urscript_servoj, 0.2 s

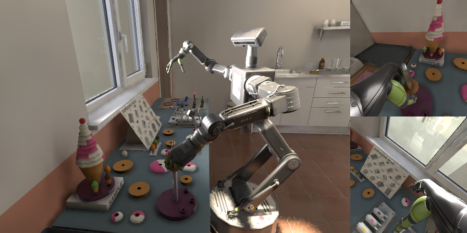R joints 93 69 -53 98 90 -91 27, 472 -343 416, -1 18 -98, 100 10 1, 96, tips 15 -12 123, 21 106 124, 4 106 125, -13 107 122, -28 104 102. L joints -27 97 13 76 111 -36 22, 492 594 198, 23 -37 -90, -84 -55 1, 26, tips 15 -18 124, 15 -73 126, 6 -45 62, -10 -43 56, -22 -42 51. Torso joints 420. Base. Camera 474 1270 648, 1 -94 -35, -100 0 -4
servoj([1.6237, 1.1987, -0.9223, 1.7087, 1.5648, -1.5927, 0.4765]) # right
rq_move(0) # right
set_thumb([0.015, -0.012, 0.123]) # right
set_index([0.021, 0.106, 0.124]) # right
set_middle([0.004, 0.106, 0.125]) # right
set_ring([-0.013, 0.107, 0.122]) # right
set_little([-0.028, 0.104, 0.102]) # right
servoj([-0.4648, 1.6843, 0.2295, 1.3183, 1.9374, -0.6238, 0.3859]) # left
rq_move(185) # left
set_thumb([0.015, -0.018, 0.124]) # left
set_index([0.015, -0.073, 0.126]) # left
set_middle([0.006, -0.045, 0.062]) # left
set_ring([-0.010, -0.043, 0.056]) # left
set_little([-0.022, -0.042, 0.051]) # left
set_torso([0.420])
set_base([0.000, 0.000, 0.0000])

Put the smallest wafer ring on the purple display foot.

servoj([-0.6988, 1.7207, 0.2880, 1.2948, 2.0977, -0.4693, 0.2821]) # left
rq_move(224) # left
set_thumb([0.017, -0.032, 0.122]) # left
set_index([0.017, -0.059, 0.123]) # left
set_base([0.000, 0.000, 0.0002])
